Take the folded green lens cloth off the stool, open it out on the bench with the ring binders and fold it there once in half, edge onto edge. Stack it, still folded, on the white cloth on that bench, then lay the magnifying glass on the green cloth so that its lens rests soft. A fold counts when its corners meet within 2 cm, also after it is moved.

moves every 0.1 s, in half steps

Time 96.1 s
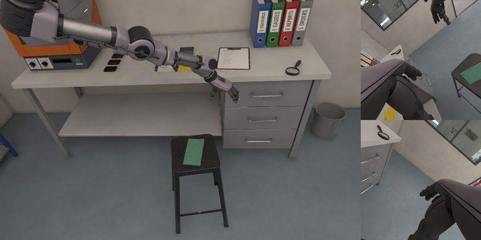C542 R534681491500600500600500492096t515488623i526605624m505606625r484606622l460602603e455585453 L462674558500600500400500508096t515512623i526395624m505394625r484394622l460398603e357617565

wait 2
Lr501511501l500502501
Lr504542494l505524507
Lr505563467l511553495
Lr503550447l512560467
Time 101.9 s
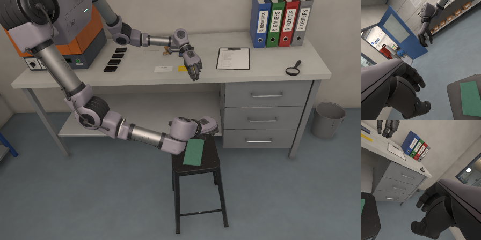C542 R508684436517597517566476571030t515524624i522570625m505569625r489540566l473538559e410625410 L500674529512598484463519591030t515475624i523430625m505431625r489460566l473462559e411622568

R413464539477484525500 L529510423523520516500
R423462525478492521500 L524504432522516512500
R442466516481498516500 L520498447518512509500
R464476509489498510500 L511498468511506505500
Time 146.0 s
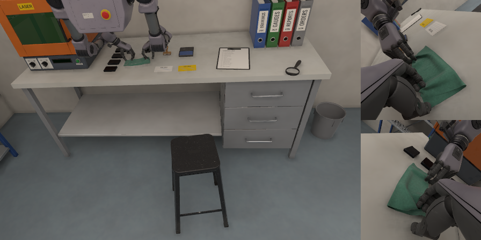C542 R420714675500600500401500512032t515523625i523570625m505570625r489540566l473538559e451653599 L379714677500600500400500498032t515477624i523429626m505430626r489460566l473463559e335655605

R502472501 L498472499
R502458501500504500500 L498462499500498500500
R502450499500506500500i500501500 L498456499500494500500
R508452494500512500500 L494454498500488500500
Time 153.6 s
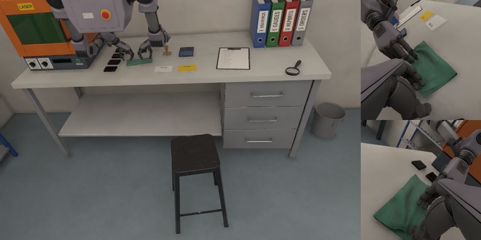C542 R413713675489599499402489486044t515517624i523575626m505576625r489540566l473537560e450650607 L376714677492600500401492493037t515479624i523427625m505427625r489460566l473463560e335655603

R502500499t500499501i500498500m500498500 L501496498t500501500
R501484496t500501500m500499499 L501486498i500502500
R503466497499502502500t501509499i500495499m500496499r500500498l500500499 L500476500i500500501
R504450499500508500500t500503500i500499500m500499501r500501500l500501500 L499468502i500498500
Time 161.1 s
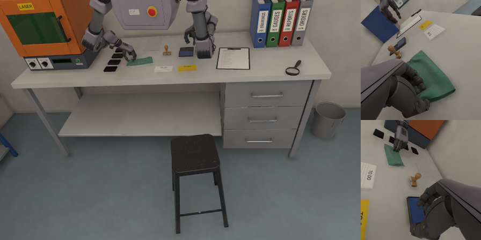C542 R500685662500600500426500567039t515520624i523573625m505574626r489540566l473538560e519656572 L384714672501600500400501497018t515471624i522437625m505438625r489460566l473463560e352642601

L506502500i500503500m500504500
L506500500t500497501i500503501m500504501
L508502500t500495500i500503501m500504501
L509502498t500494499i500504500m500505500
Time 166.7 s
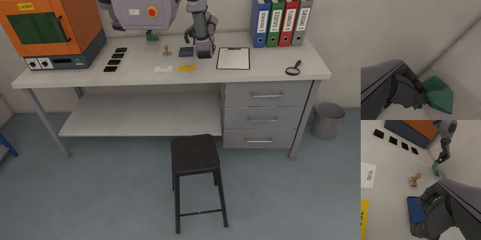C542 R500685662500600500426500567039t515520624i523573625m505574626r489540566l473538560e519656572 L417693743500600500475500403000t514462626i521449626m505451627r488457556l472460551e389633644

L495548449
L496548447
L495544449
L495536455
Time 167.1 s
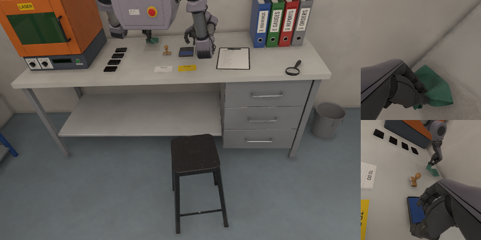C542 R500685662500600500426500567039t515520624i523573625m505574626r489540566l473538560e519656572 L416703732500600500475500403000t514462626i521449626m505451627r488457556l472460551e387641634

L496530460
L496528460
L497526464
L498524475
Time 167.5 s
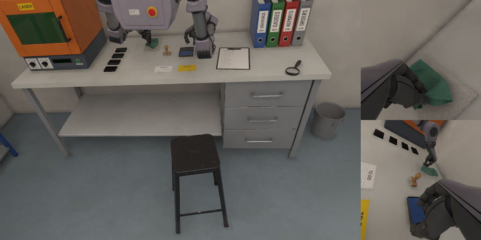C542 R500685662500600500426500567039t515520624i523573625m505574626r489540566l473538560e519656572 L416709724500600500475500403000t514462626i521449626m505451627r488457556l472460551e384646626

L499522487
L499522496
L499520496
hold
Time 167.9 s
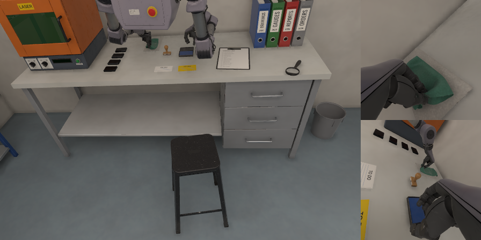C542 R500685662500600500426500567039t515520624i523573625m505574626r489540566l473538560e519656572 L416713723500600500475500403000t514462626i521449626m505451627r488457556l472460551e385647625

hold
hold
hold
L501482502
L501460502500504500500
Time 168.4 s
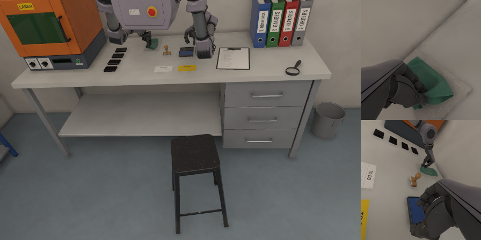C542 R500685662500600500426500567039t515520624i523573625m505574626r489540566l473538560e519656572 L416710723500600500474500403000t514462626i521449626m505451627r488457556l472460551e385647625

L503438505500506500500
L503426505500506500500
L504416509500506500500
L501414513500506500500
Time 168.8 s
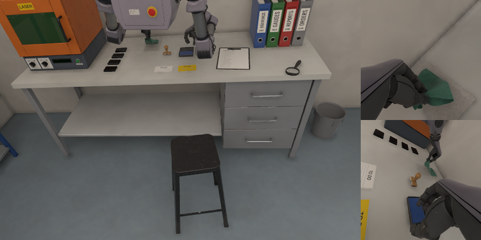C542 R500685662500600500426500567039t515520624i523573625m505574626r489540566l473538560e519656572 L416694724500600500470500405000t514462626i521449626m505451627r488457556l472460551e382646625

L501416519500506500500
L503416526
L503422536
L502428546
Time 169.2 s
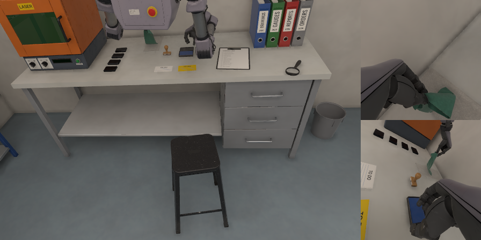C542 R500685662500600500426500567039t515520624i523573625m505574626r489540566l473538560e519656572 L417677730500600500468500405000t514462626i521449626m505451627r488457556l472460551e381642632

L504438553
L505450557
L506466555500498500500
L506476555500496500500
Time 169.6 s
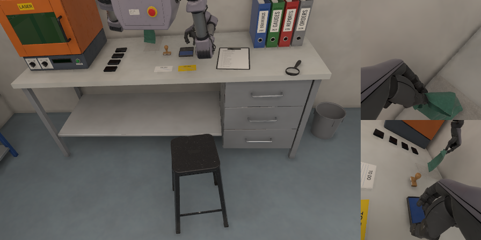C542 R500685662500600500426500567039t515520624i523573625m505574626r489540566l473538560e519656572 L418668742500600500469500405000t514462626i521449626m505451627r488457556l472460551e384634643

L505484557500496500500
L505488557500496500500
L504492553502496501500
L504496549502496501500
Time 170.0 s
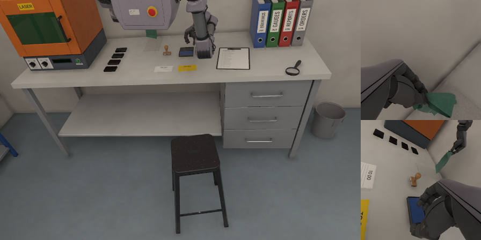C542 R500685662500600500426500567039t515520624i523573625m505574626r489540566l473538560e519656572 L419666754500600500471500404000t514462626i521449626m505451627r488457556l472460551e390624653

L503502542502496501500
L504504540500496500500
L504504538500494500500
L504502532
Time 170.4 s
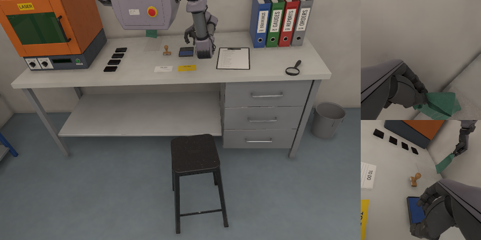C542 R500685662500600500426500567039t515520624i523573625m505574626r489540566l473538560e519656572 L419666762500600500475500403000t514462626i521449626m505451627r488457556l472460551e394612660

L502502517
hold
hold
hold
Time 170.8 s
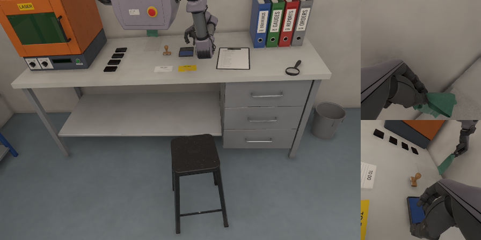C542 R500685662500600500426500567039t515520624i523573625m505574626r489540566l473538560e519656572 L420667763500600500475500403000t514462626i521449626m505451627r488457556l472460551e395608663

L499500502
hold
hold
hold
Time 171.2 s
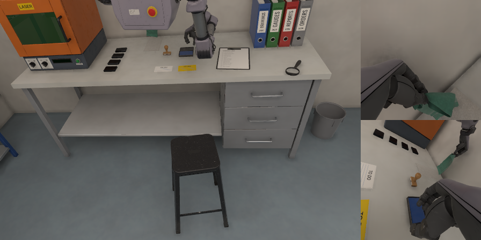C542 R500685662500600500426500567039t515520624i523573625m505574626r489540566l473538560e519656572 L419666764500600500475500403000t514462626i521449626m505451627r488457556l472460551e395607663

hold
hold
hold
hold
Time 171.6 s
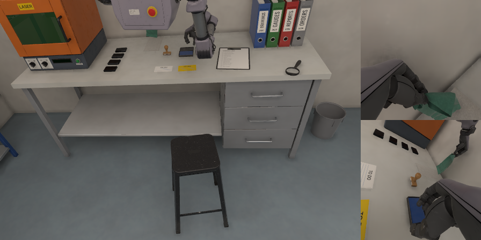C542 R500685662500600500426500567039t515520624i523573625m505574626r489540566l473538560e519656572 L419667764500600500475500403000t514462626i521449626m505451627r488457556l472460551e395607663

hold
hold
hold
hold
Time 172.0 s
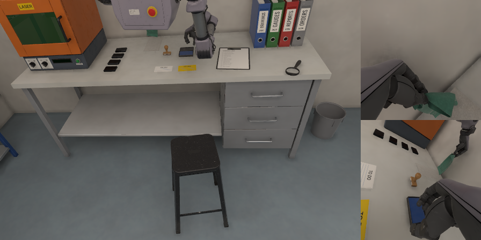C542 R500685662500600500426500567039t515520624i523573625m505574626r489540566l473538560e519656572 L419667764500600500475500403000t514462626i521449626m505451627r488457556l472460551e395607663

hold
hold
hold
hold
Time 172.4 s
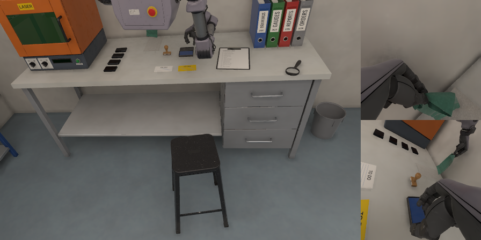C542 R500685662500600500426500567039t515520624i523573625m505574626r489540566l473538560e519656572 L419667764500600500475500403000t514462626i521449626m505451627r488457556l472460551e395607663

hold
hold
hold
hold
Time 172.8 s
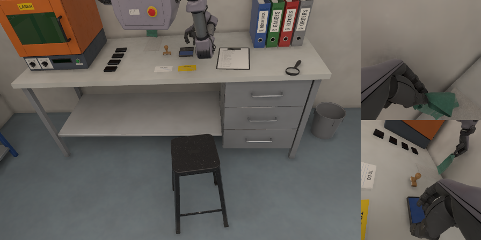C542 R500685662500600500426500567039t515520624i523573625m505574626r489540566l473538560e519656572 L419667764500600500475500403000t514462626i521449626m505451627r488457556l472460551e395607663

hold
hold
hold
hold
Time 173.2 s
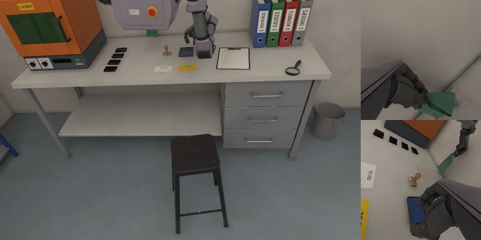C542 R500685662500600500426500567039t515520624i523573625m505574626r489540566l473538560e519656572 L419667764500600500475500403000t514462626i521449626m505451627r488457556l472460551e395607663

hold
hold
L507504504504500499500
L516508509509500498500
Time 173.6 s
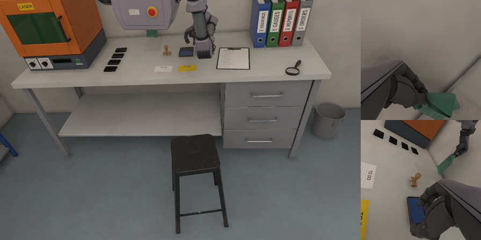C542 R500685662500600500426500567039t515520624i523573625m505574626r489540566l473538560e519656572 L420667764500600502475502403000t514462626i521449626m505451627r488457556l472460551e395608663

L521514508511500497500
L518516503511500497500
L511518490
L507516475
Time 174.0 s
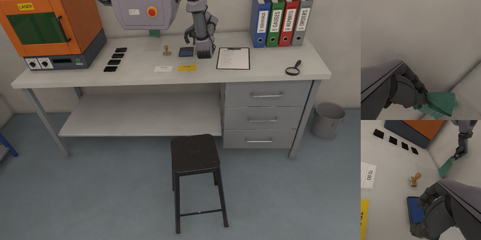C542 R500685662500600500426500567039t515520624i523573625m505574626r489540566l473538560e519656572 L424670764502600508475508404000t514462626i521449626m505451627r488457556l472460551e396612660

L500512463498500499500
L495510455496500501500
L494510453
L494512453496500501500
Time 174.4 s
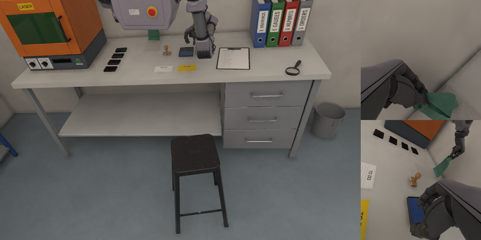C542 R500685662500600500426500567039t515520624i523573625m505574626r489540566l473538560e519656572 L423672755501600506475506403000t514462626i521449626m505451627r488457556l472460551e393625652

L493524448496500501500
L491534448494500500500
L491544450494500500500
L492548454496500501500
